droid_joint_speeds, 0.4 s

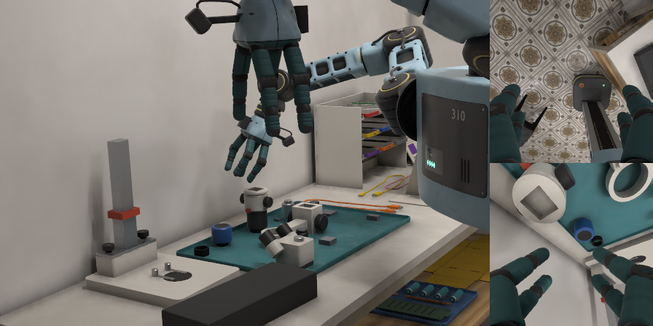R joints 60 128 -80 95 130 -52 -136, 288 -651 167, 50 3 -86, -4 100 0, 49, tips 19 -33 131, 19 32 131, -19 32 131, -19 -32 131. L joints 132 34 -102 65 -63 115 -56, 493 237 430, 0 0 -100, 0 -100 0, 112, tips 19 66 131, 19 -66 131, -19 -66 131, -19 66 131. Torso joints 625. Base. Camera 773 1107 567, -27 -94 -20, -96 28 -5

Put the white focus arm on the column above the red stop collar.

[-1.28, 0.61, 0.36, 0.79, -0.37, 0.91, 2.41, 0.56, 0.000, 0.000, 0.000, 0.000, 0.000, 0.000, 0.000, 0.000, 0.000, 0.000, 0.000, 0.000, 0.00, 0.00, 0.00, 0.00, 0.00, 0.00, 0.00, 0.00, 0.000, 0.000, 0.000, 0.000, 0.000, 0.000, 0.000, 0.000, 0.000, 0.000, 0.000, 0.000, 0.001, 0.000, 0.000, 0.000]
